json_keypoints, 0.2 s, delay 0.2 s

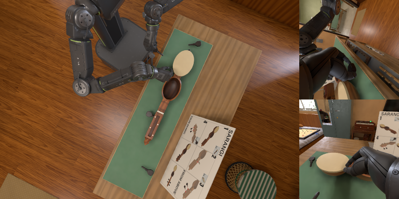R 500 -128 132, 0 62 -79, 100 0 0, 0, tips 13 31 105, 14 46 105, 5 37 62, -8 34 55, -18 33 50. L 364 -75 104, 46 0 -89, 1 100 0, 16, tips 12 -19 105, 13 -58 105, 6 -38 55, -8 -35 48, -18 -35 44. Base. Camera 568 -377 1095, -6 6 -100, 82 57 -1
{"right": {"points": [500.2, -201.7, 226.6, 490.3, -127.8, 132.1, 510.3, -127.8, 132.1], "thumb": [12.9, 31.4, 104.6], "index": [13.8, 46.5, 105.2], "middle": [5.0, 36.5, 62.4], "ring": [-8.3, 33.5, 55.5], "little": [-17.8, 32.8, 50.1]}, "left": {"points": [309.0, -75.1, 211.1, 363.9, -57.4, 104.4, 363.7, -93.4, 104.4], "thumb": [12.4, -19.2, 104.6], "index": [12.9, -57.8, 105.3], "middle": [5.5, -37.7, 54.8], "ring": [-8.4, -35.4, 48.2], "little": [-17.9, -35.0, 43.7]}, "base": [0.0, 0.0, 0.000]}

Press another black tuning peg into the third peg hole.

{"right": {"points": [500.3, -202.1, 226.5, 490.2, -128.2, 132.0, 510.5, -128.2, 132.0], "thumb": [13.1, 31.3, 104.2], "index": [13.8, 46.6, 105.2], "middle": [4.9, 36.5, 62.5], "ring": [-8.3, 33.7, 55.9], "little": [-17.5, 32.8, 50.5]}, "left": {"points": [309.1, -75.5, 211.1, 364.0, -65.4, 104.4, 363.9, -86.2, 104.4], "thumb": [13.4, -25.9, 103.4], "index": [13.7, -51.3, 103.9], "middle": [5.6, -37.7, 54.3], "ring": [-8.5, -35.3, 48.2], "little": [-17.5, -35.0, 43.8]}, "base": [11.8, -88.0, 0.029]}
